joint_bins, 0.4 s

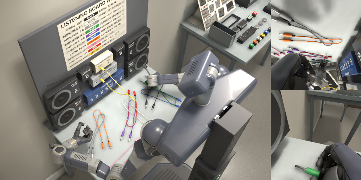R joints 46 50 -99 74 9 -80 154, 560 -310 2, 51 3 -86, -8 -99 -9, 12, tips 18 28 106, 18 66 108, 6 44 74, -10 40 66, -21 39 60. L joints 59 37 -38 60 93 -104 110, 503 269 171, 43 -86 27, 25 40 88, 12, tips 17 -28 106, 17 -67 108, 6 -43 74, -10 -40 66, -21 -40 59. Torso joints 570. Base. Camera -272 718 1571, 42 -45 -79, -71 -70 2

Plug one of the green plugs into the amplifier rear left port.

128 127 128 126 127 129 128 14 127 132 128 128 124 128 128 128 128 128 128 128 128 128 128 128 128 128 128 128 128 128 31 128 128 128 128 128 128 128 128 128 128 128 128 128 128 128 128 128 128 128
